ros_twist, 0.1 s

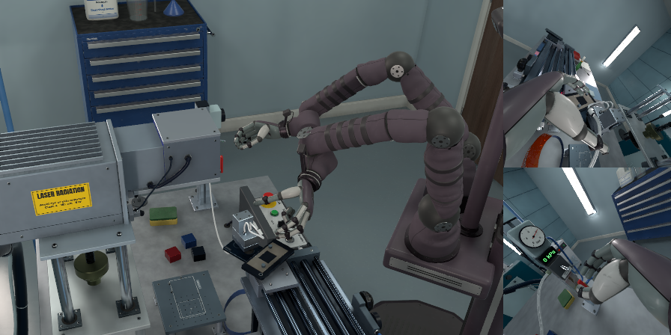R 765 63 1018, 46 81 -37, 87 -49 0, 20, tips 15 25 140, 21 59 141, 4 59 140, -12 60 136, -27 63 121. L 441 543 1154, 59 74 -31, 79 -61 4, 111, tips 15 21 139, 24 -105 141, 6 -105 140, -9 -32 70, -23 -32 63. Camera -15 1635 2103, 35 -75 -56, -90 -44 3

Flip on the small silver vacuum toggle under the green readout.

right_twist: {linear: {x: 0.000, y: 0.000, z: 0.000}, angular: {x: 0.00, y: 0.00, z: 0.00}}
right_gripper: {position: 0.020}
right_thumb: {thumb_x: 0.000, thumb_y: 0.000, thumb_z: 0.000}
right_index: {index_x: 0.000, index_y: 0.000, index_z: 0.000}
right_middle: {middle_x: 0.000, middle_y: 0.000, middle_z: 0.000}
right_ring: {ring_x: 0.000, ring_y: 0.000, ring_z: 0.000}
right_little: {little_x: 0.000, little_y: 0.000, little_z: 0.000}
left_twist: {linear: {x: -0.112, y: -0.135, z: 0.039}, angular: {x: 0.00, y: 0.00, z: 0.00}}
left_gripper: {position: 0.110}
left_thumb: {thumb_x: 0.000, thumb_y: 0.000, thumb_z: 0.000}
left_index: {index_x: 0.000, index_y: 0.000, index_z: 0.000}
left_middle: {middle_x: 0.000, middle_y: 0.000, middle_z: 0.000}
left_ring: {ring_x: 0.000, ring_y: 0.000, ring_z: 0.000}
left_little: {little_x: 0.000, little_y: 0.000, little_z: 0.000}
